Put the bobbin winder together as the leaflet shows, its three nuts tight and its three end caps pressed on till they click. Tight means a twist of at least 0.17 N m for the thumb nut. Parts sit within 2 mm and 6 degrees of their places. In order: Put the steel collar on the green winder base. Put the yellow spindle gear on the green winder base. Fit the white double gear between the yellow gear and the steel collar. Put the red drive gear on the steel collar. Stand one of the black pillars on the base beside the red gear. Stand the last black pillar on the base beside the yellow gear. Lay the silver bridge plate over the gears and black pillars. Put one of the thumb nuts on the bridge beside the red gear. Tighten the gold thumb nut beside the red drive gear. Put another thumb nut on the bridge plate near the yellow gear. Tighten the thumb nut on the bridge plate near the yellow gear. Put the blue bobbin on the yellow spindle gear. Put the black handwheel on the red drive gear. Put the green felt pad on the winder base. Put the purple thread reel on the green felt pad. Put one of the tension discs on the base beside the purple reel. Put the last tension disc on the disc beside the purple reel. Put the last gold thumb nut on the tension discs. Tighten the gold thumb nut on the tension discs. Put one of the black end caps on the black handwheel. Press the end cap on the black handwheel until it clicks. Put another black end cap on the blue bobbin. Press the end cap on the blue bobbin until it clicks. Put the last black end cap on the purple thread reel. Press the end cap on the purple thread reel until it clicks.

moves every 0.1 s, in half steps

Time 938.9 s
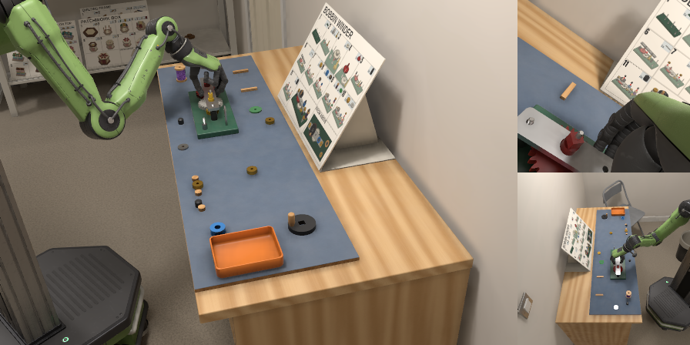C534 R456677624500600501599500517026t514525624i524566626m507566625r490544556e395665567

R497504499500500500500
R500508500
R501508502
hold
hold
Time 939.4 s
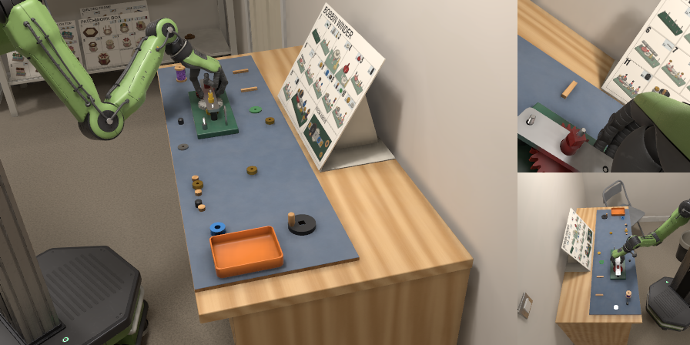C534 R456678624500600501599500517026t514525624i524566626m507566625r490544556e394666566

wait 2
R500500500t503521494i499490497m499491497
Rt500504500i500498500m500498500
Rt500499500i500501500m500501500
Rt500498500i500503500m500502500
R500500500t500497499i500504499m500503499
R500496500t500495500i500506500m500506500r500499502
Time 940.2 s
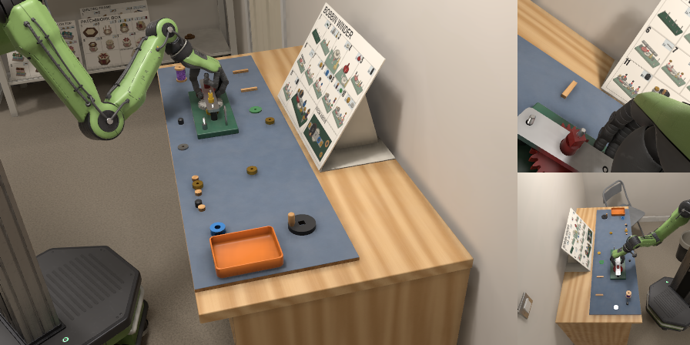C534 R456678624500600501599500517033t514521624i524570625m507569625r490544556e394666566

R500484500500502500500t501495500i500507500m500507500r500499505
R500468500500504500500t501497500r500499505
R505450487500514500500t501500500r500499505
R510440473500522500500r500499505
R514456463498526501500r500498504
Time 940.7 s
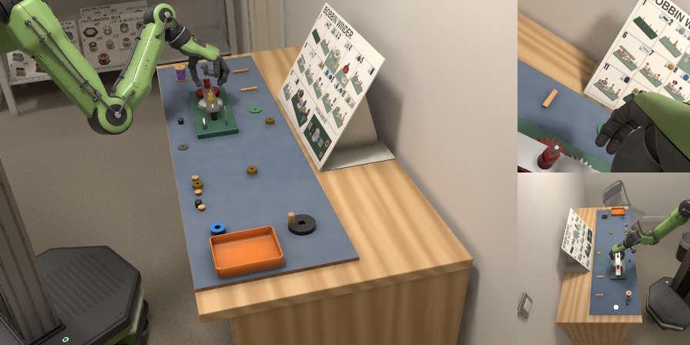C534 R457667621500600501600500505043t515518624i524576625m507576625r490541564e400663567

R517478457498528501500m499500500r500499503
R518490454500530500500
R518490454499530498500r500500501
R516494453498526496500
R516496453497522495500
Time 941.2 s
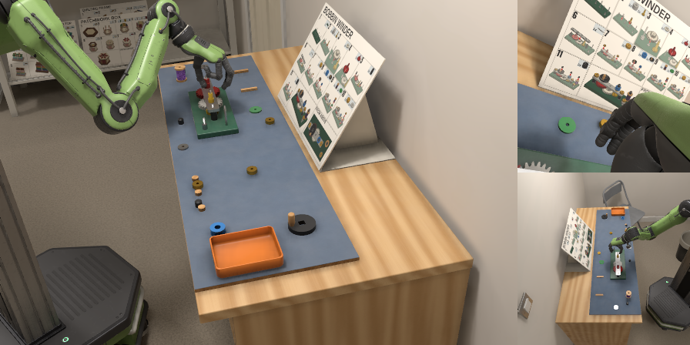C534 R462665609502600500598498480042t515518624i524576625m506576625r490540566e406658561

R516498453497518493500
R519498450496518491500
R523496434494524487500
R528494417491530486500
R532494408491534485500
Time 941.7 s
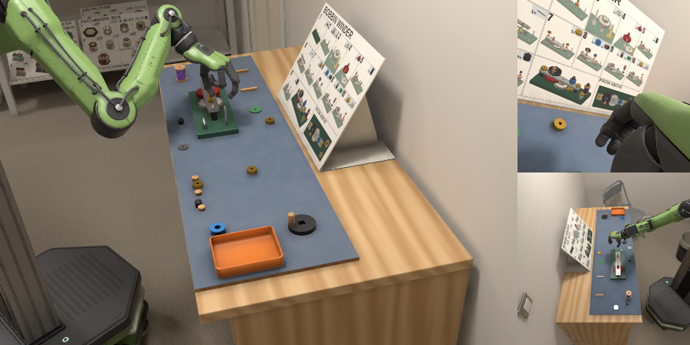C534 R468664592511599494590487459042t515518624i524576625m506576625r490540566e409652547

R533496410491532485500
R527496426490526487500
R519496447492518493500
R509498472496510495500
hold
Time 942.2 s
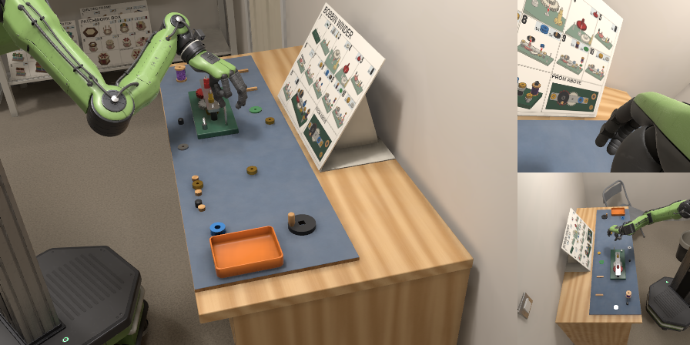C534 R474663577518597485580477445042t515518624i524576625m506576625r490540566e411643535

R499498498
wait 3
Rt500499500i500501500m500499500
Rt500493501i498509501m500491497
Rt500482501i496519501m499475479
Rt500475500i494521500m500470459
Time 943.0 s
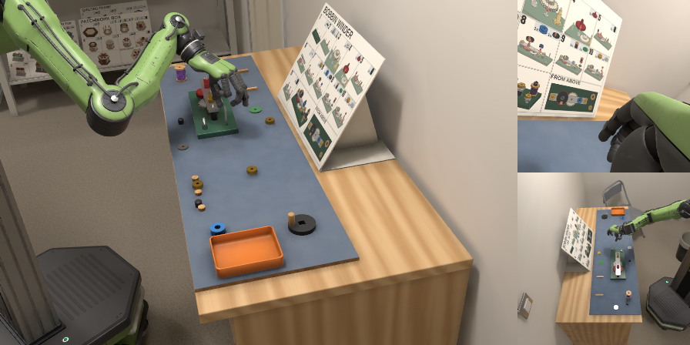C534 R474663577518597485580477445052t515506626i521591627m505555611r490540566e411643535

Rt500478498i494519497m501480460
Rt500487497i495511497m501494477
Rm500498491
Rm500500495
Rt500499500m500501496
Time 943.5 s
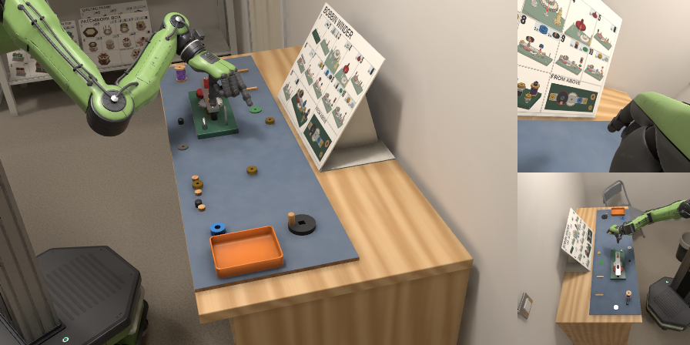C534 R474663577518597485580477445071t515488623i515606624m506543576r490540566e411643535

B500500502
B500500509
B500500519
B500500529
B500500538
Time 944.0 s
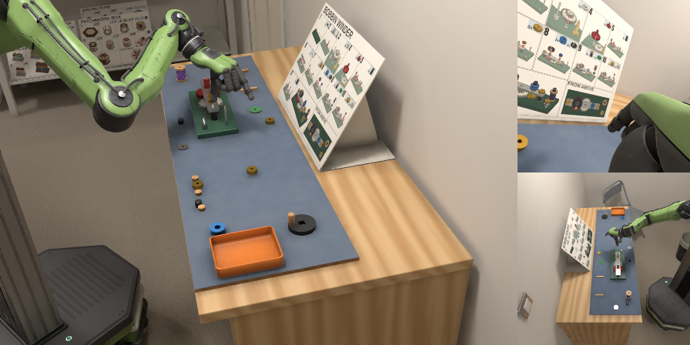C534 R474663587519597486584477450072t515488623i515606624m506544575r490540566e414643539

R501500502 B500500547
B500500556
R499498503 B500500563
R499498503 B500500569
B500500574
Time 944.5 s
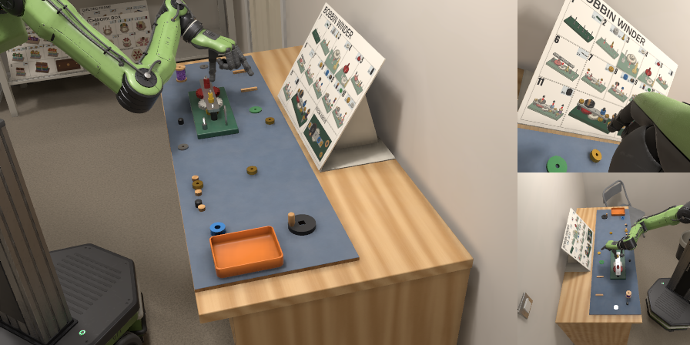C534 R472663622521597491593477470072t515488623i515606624m506544575r490540566e423643561

B500500578
B500500581
B500500583
B500500584
B500500583
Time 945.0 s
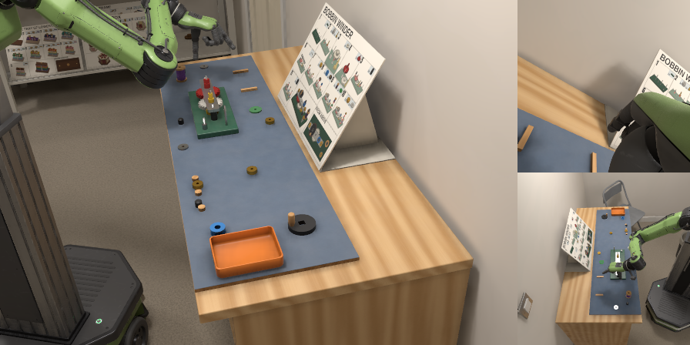C534 R456663667523597498597477499072t515488623i515606624m506544575r490540566e427643594

B500500581
B500500578
B500500574
B500500568
B500500562
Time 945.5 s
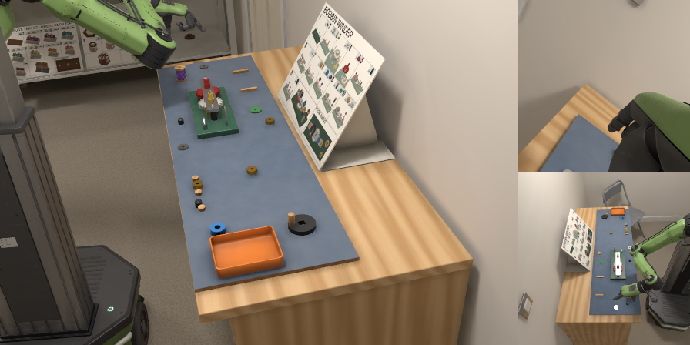C534 R431663701523597504594477525072t515488623i515606624m506544575r490540566e423643624

B500500554
B500500546
B500500537
B500500527
R501500497 B500500517
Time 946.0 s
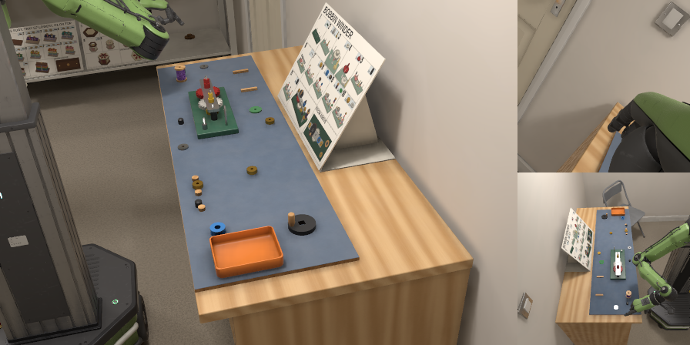C534 R414663717522597507590477538072t515488623i515606624m506544575r490540566e416643640

B500500508
B493500502
B481500499
B467500499
B455500499
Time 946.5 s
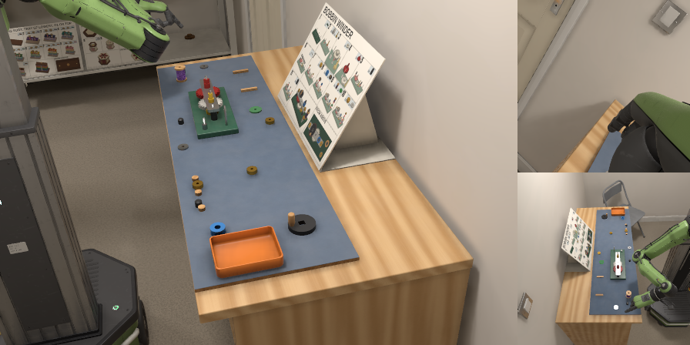C534 R416663708522597507589477539072t515488623i515606624m506544575r490540566e417643635

B445500500
B439500500
B437500500
B440500500
B446500500
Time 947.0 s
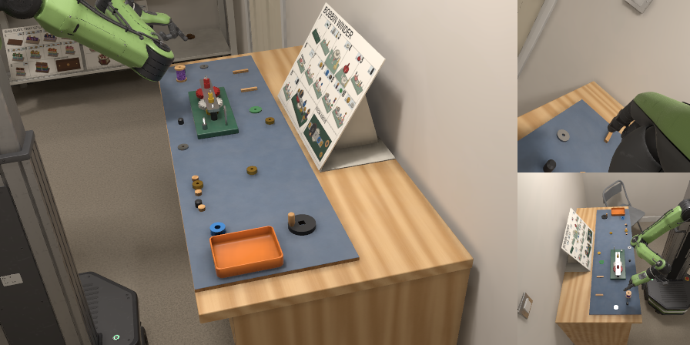C534 R422663677522597507589477539072t515488623i515606624m506544575r490540566e424643604

B455500500
B467500500
B482500500
B495500497
B501500491
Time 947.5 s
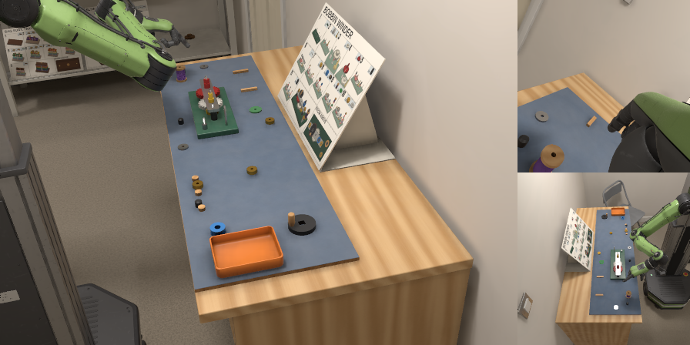C534 R425663665522597507589477538072t515488623i515606624m506544575r490540566e427643590

R500502504 B501500481
B500500470
R502498495 B500500460
R501500497 B500500451
R500502500 B500500443
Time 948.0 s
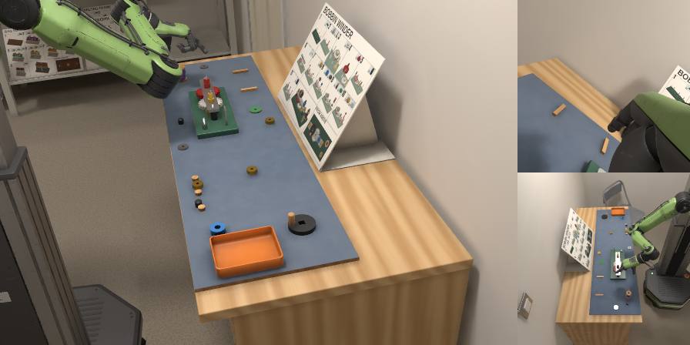C534 R441663651523597504594477526072t515488623i515606624m506544575r490540566e432643578

R500500500500502500500 B500500436
R501498497 B500500430
B500500425
B500500421
R500500500 B500500418
